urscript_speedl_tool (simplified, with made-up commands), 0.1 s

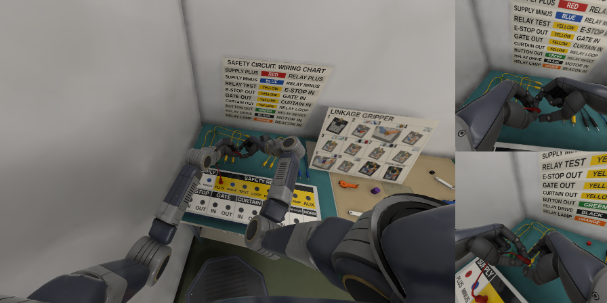R 62 588 456, -67 73 -10, -15 0 99, 11, tips 15 28 124, 15 66 125, 7 43 70, -10 40 63, -22 39 57. L 38 580 451, 68 72 11, 16 0 -99, 3, tips 15 -37 124, 24 -55 126, 6 -55 125, -10 -42 56, -22 -42 51. Base. Head -11 52. Camera 708, 0 78 62, 100 0 0

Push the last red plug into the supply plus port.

right: speedl(in_tool([-0.001, -0.004, -0.042, 0.00, 0.00, 0.00]), a=5)
right: rq_move(225)
right: set_thumb([0.000, 0.000, 0.000])
right: set_index([0.000, 0.000, 0.000])
right: set_middle([0.008, 0.004, 0.012])
right: set_ring([0.001, -0.001, 0.017])
right: set_little([0.000, 0.000, 0.000])
left: speedl(in_tool([0.000, 0.000, 0.000, 0.00, 0.00, 0.00]), a=5)
left: rq_move(255)
left: set_thumb([0.000, 0.000, 0.000])
left: set_index([0.000, 0.000, 0.000])
left: set_middle([0.000, 0.000, 0.000])
left: set_ring([0.000, 0.000, 0.000])
left: set_little([0.000, 0.000, 0.000])
set_base([0.000, 0.000, 0.00])
set_head([0.00, 0.00])
